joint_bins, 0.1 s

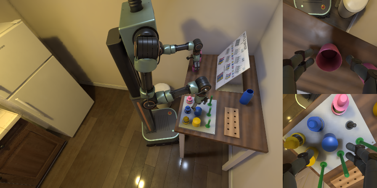R joints -15 8 117 9 -101 -31, 335 -258 124, 1 3 -100, 82 56 2, 69, tips 0 -44 145, 12 43 146, -12 43 146. L joints 4 -5 84 -5 -88 -90, 439 204 48, 0 0 -100, 1 100 0, 70, tips 0 44 146, 12 -43 147, -12 -43 147. Torso joints 940. Base. Camera 111 -768 994, -16 62 -77, 97 -4 -23

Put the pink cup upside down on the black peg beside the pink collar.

128 128 128 128 128 128 141 128 128 128 128 128 128 128 128 128 128 128 128 128 128 128 128 128 124 128 128 132 128 128 133 128 128 128 128 128
